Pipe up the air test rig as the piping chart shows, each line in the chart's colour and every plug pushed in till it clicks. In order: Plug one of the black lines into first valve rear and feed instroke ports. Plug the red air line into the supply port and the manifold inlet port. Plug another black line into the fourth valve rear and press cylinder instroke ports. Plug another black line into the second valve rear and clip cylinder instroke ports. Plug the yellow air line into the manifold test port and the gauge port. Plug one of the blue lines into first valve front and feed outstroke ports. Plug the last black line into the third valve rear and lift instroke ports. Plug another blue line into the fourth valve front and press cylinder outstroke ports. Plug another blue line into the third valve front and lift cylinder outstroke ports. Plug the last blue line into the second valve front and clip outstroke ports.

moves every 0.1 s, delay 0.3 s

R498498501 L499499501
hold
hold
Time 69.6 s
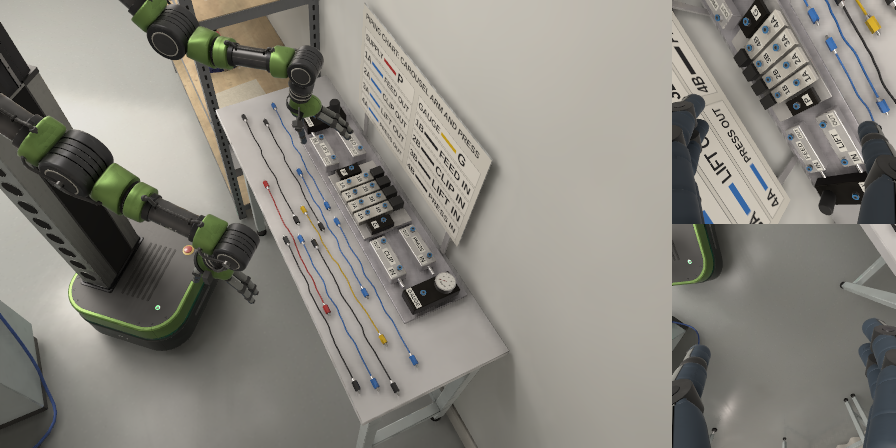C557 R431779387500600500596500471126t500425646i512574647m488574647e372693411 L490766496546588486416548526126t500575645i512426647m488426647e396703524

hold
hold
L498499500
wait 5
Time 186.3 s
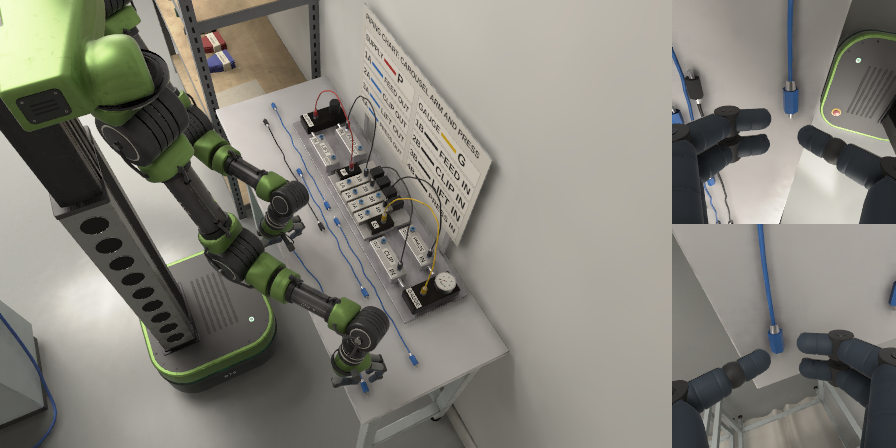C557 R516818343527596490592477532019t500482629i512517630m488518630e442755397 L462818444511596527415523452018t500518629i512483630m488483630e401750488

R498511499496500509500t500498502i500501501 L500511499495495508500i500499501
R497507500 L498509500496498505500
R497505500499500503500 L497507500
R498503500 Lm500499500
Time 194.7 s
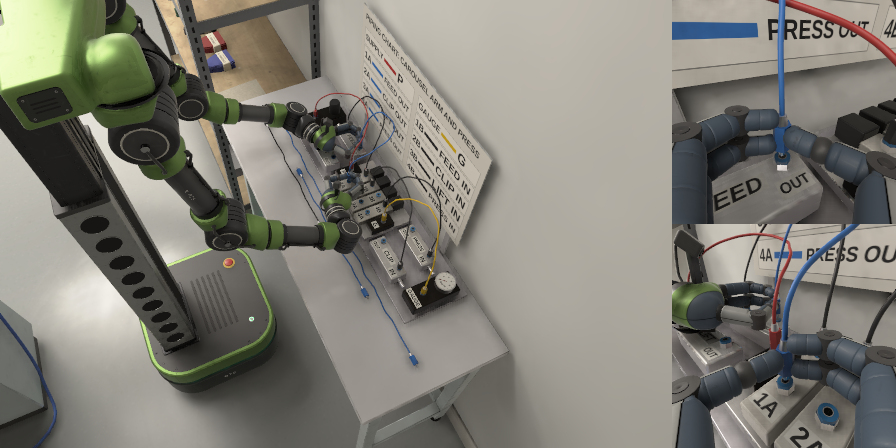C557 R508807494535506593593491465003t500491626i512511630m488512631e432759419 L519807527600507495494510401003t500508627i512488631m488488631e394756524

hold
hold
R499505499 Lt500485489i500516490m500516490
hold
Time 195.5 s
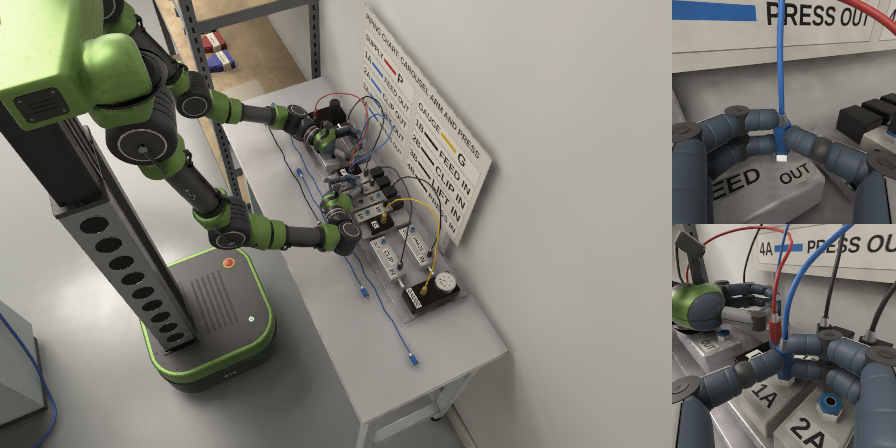C557 R508809495535506593593491465003t500491626i512511630m488511631e434759419 L519809527600507495494510401003t500508627i512488631m488488631e396755525

R499498499
hold
hold
Lt500488492i500513492m500513492
Lt500490494i500511493m500512493
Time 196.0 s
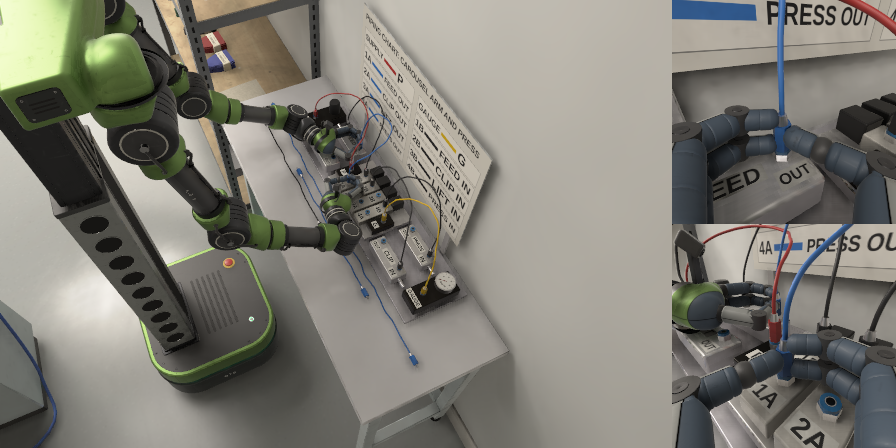C557 R508809495535507593593491465003t500491626i512511630m488511631e432759419 L519809527600508495494509401003t500508626i512488631m488488631e395756524

L499498499
hold
Ri500487492 Lm500511493
Rt500509494i500491494m500490493 Lt500495497i500507495m500507495
R499499499t500498500i500501498m500500497 Lt500504501i500500498m500500498
Rt500490503i500507500m500506499 Lt500510503i500494499m500494499
Rt500489504i500508501m500507500 Lt500512503i500493499m500494499
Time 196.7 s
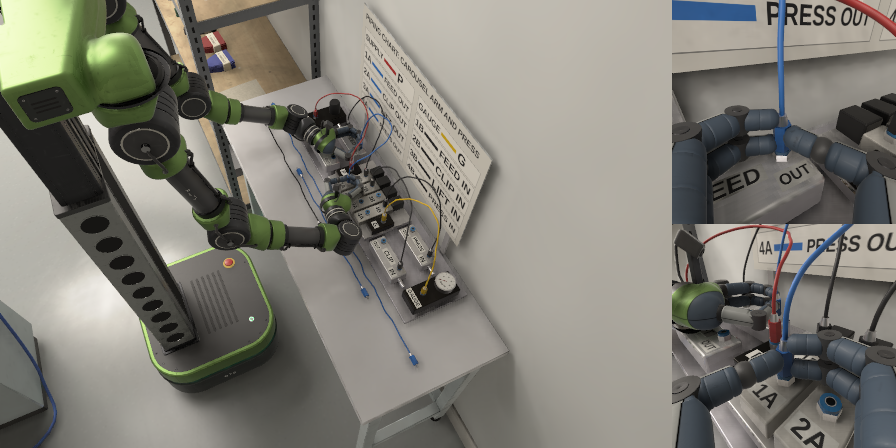C557 R508809494535506593593491465003t500491626i512511630m488511631e432759419 L519809527600508495494510401003t500508627i512488631m488488631e395756524

Rt500489504i500508502m500507501 Lt500511503i500493500m500493500
Rt500495502i500504501m500504501 Lt500505501i500497500m500497500
Rt500499500i500501500m500501500 Lt500501500
Lt500499500
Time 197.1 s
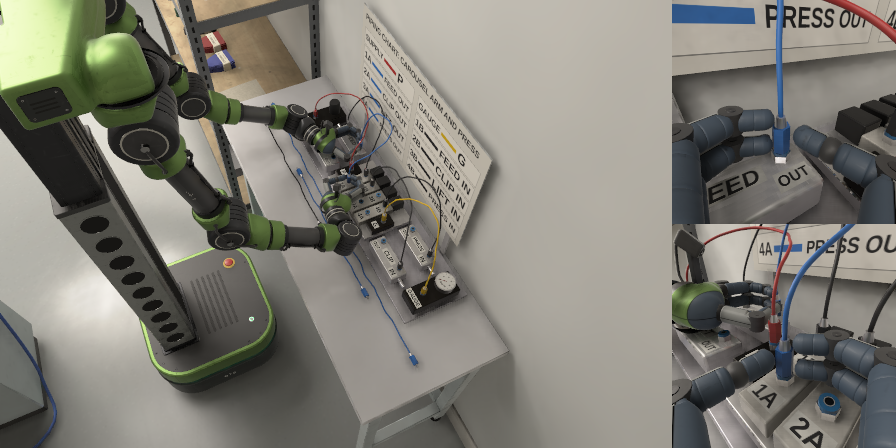C557 R508808494535506593593491465019t500481630i512518631m488517630e432759419 L519808526600508495494510401020t500519629i512482630m488482630e395756524

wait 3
R499498499 L498498500
R497494496 L495494500
R495490492 L490490501
R493486485 L483486501
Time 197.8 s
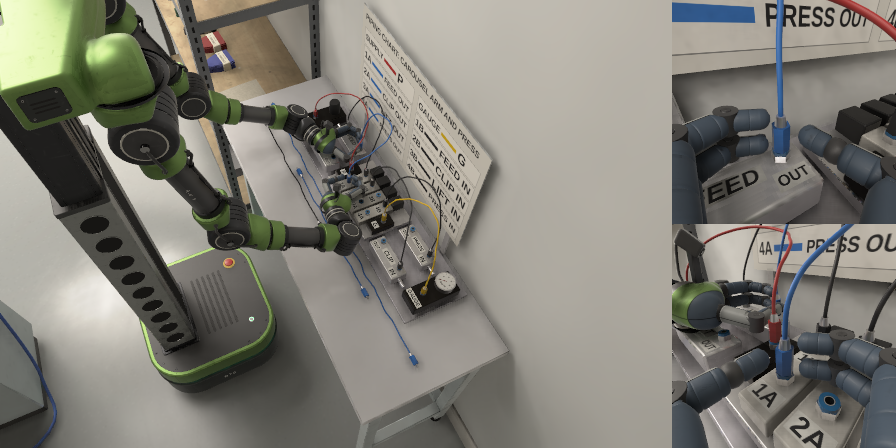C557 R508809494535506593593491465022t500480630i512519631m488519631e432759419 L519809526600508495494510401022t500520630i512481630m488481630e395756524

R491484480 L477484501
R491486480 L477485501
R493489483 L480488501
R495493489
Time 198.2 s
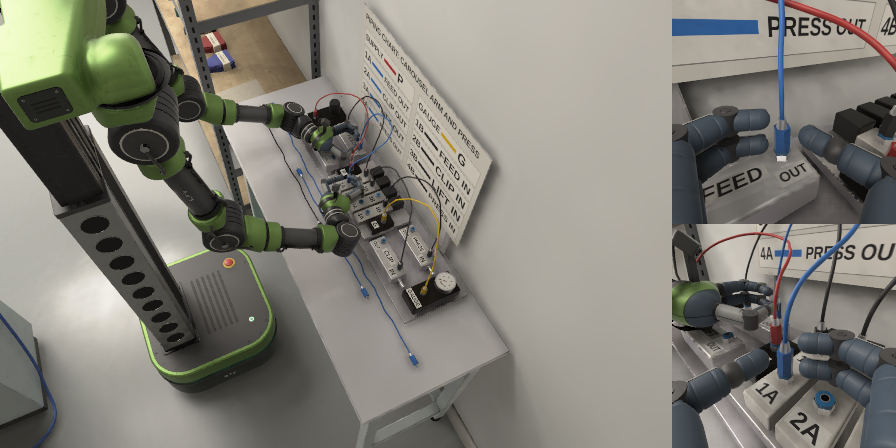C557 R507805490535507593593491465022t500480630i512519631m488519631e428760417 L514805527600508495494510401022t500520630i512481630m488481630e388758522

L494497500
hold
hold
hold
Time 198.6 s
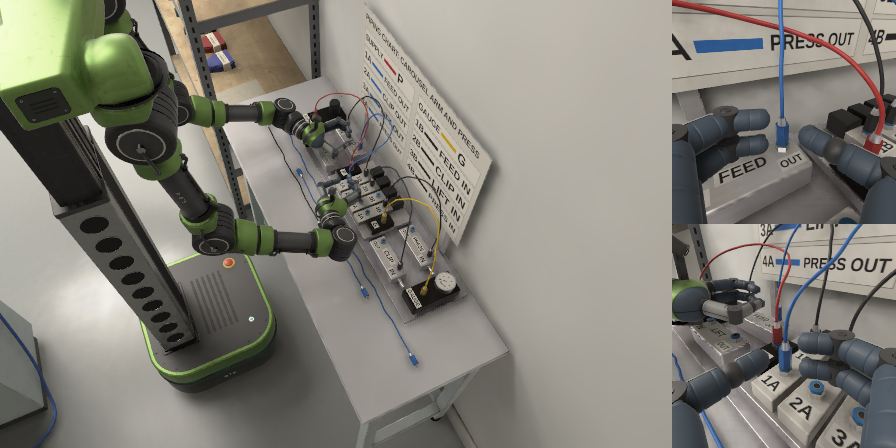C557 R505802486535507593593491465022t500480630i512519631m488519631e424761416 L510802527600508495494510401022t500520630i512481630m488481630e382760520

L498498499
R499495500e501496500 L498495499e500496500
R499488500e501488500 L499488500e501488500
R499479500e501480500 L499479500e501480500
R499471500e499475500 L499470500e500475500
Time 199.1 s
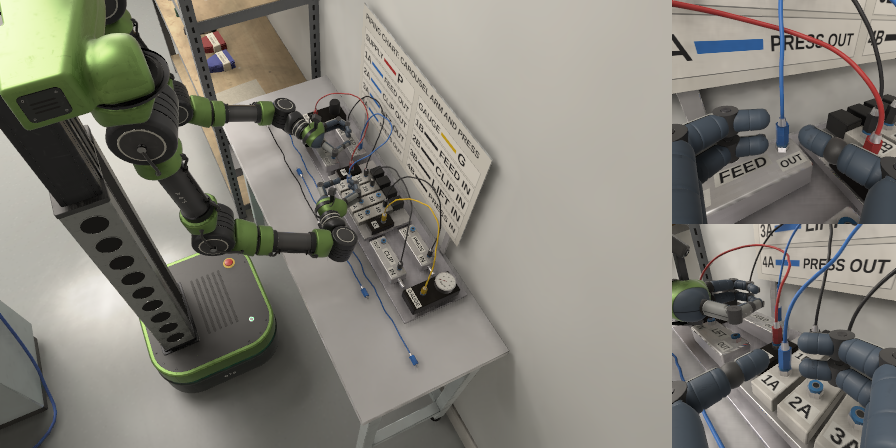C557 R505802486535506593593491465022t500480630i512519631m488519631e424761416 L510802527600508495494510401022t500520630i512481630m488481630e381760520

R499467500e498473500 L499466500e499473499
R499468500e499472500 L499468500e499472500
R499469500e500472500 L499469500e500472500
R499471500e501472500 L499472500e501472501
